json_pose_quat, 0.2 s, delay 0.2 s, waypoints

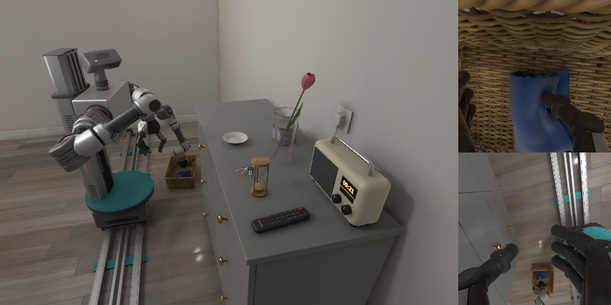R 375 -422 786, 0 0 -100, -100 0 0, 42, tips 0 -31 145, 23 29 147, 0 29 147, -23 29 146. L 399 456 58, 21 16 -96, -1 -99 -16, 83, tips 0 17 144, 23 -84 140, 0 -84 140, -23 -84 140. Base. Camera 655 -1462 1375, 5 86 -51, 100 -6 0
{"right": {"position": [0.375, -0.422, 0.786], "rotation": [0.003, -0.707, 0.707, 0.000], "gripper": 0.042, "thumb": [0.000, -0.031, 0.145], "index": [0.023, 0.029, 0.147], "middle": [0.000, 0.029, 0.147], "ring": [-0.023, 0.029, 0.146]}, "left": {"position": [0.399, 0.456, 0.058], "rotation": [0.082, -0.991, 0.013, -0.104], "gripper": 0.083, "thumb": [0.000, 0.017, 0.144], "index": [0.023, -0.084, 0.140], "middle": [0.000, -0.084, 0.140], "ring": [-0.023, -0.084, 0.140]}, "base": [0.000, 0.000, 0.000]}

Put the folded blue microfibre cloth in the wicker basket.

{"right": {"rotation": [0.004, -0.707, 0.707, -0.002], "gripper": 0.043, "ring": [-0.023, 0.030, 0.147]}, "left": {"position": [0.400, 0.445, 0.043], "rotation": [0.082, -0.991, 0.013, -0.105], "gripper": 0.090, "index": [0.023, -0.093, 0.135], "middle": [0.000, -0.091, 0.136], "ring": [-0.023, -0.091, 0.136]}, "base": [0.000, -0.001, 0.000]}
